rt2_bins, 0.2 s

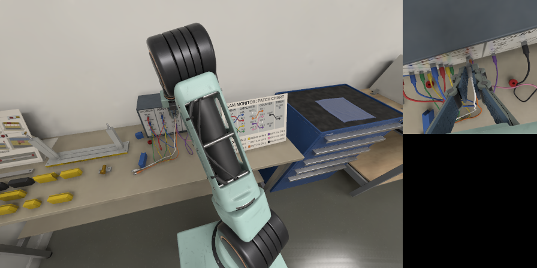R 664 105 194, 36 0 -93, -3 -100 -1, 10. Base. Head -14 46. Camera -2 115 706, 67 -17 -72, -25 -97 0

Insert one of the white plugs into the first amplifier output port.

0 134 128 128 128 129 129 255 128 128 128 128 128
